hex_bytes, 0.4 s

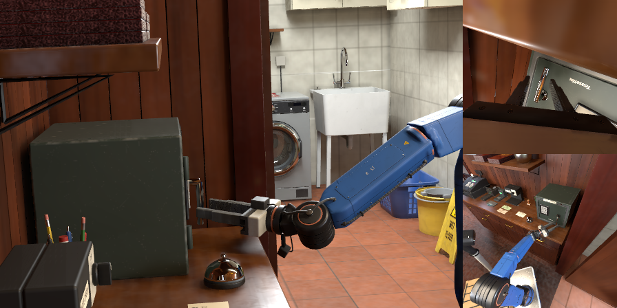R -75 426 1825, -89 -8 44, -45 12 -89, 53. Camera 1410, -1 16 99, 100 4 0

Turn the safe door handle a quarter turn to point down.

73076D4F280280080095D
